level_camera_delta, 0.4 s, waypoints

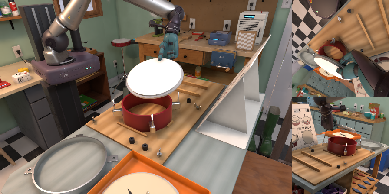R 45 258 744, -36 17 -92, 6 99 16, 0, tips 14 41 124, 22 53 125, 6 52 125, -10 43 56, -22 42 51. Base. Camera 469, -2 50 87, 100 5 0

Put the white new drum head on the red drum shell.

R489516462500529500500t507544471i497481491m498479486r500500500l501499501 B500500500
